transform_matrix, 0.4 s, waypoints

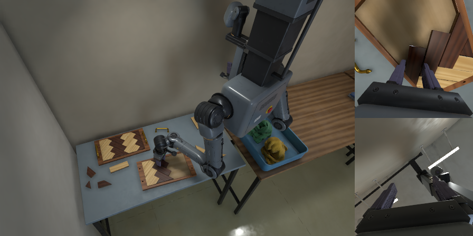R 267 -229 557, 17 13 98, -8 99 -12, 94. L 259 352 37, 0 0 -100, -36 93 0, 44. Camera -336 798 1305, 48 -46 -75, -66 -75 4
right matrix: 0.983 -0.081 0.167 0.267 0.059 0.989 0.135 -0.229 -0.177 -0.122 0.977 0.557; gripper: 0.094
left matrix: -0.932 -0.363 0.001 0.259 -0.363 0.932 0.004 0.352 -0.002 0.003 -1.000 0.037; gripper: 0.044

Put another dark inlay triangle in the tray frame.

right matrix: 0.983 -0.082 0.167 0.267 0.059 0.989 0.135 -0.229 -0.177 -0.122 0.977 0.557
left matrix: -0.932 -0.363 0.001 0.258 -0.363 0.932 0.004 0.352 -0.002 0.003 -1.000 0.041; gripper: 0.053
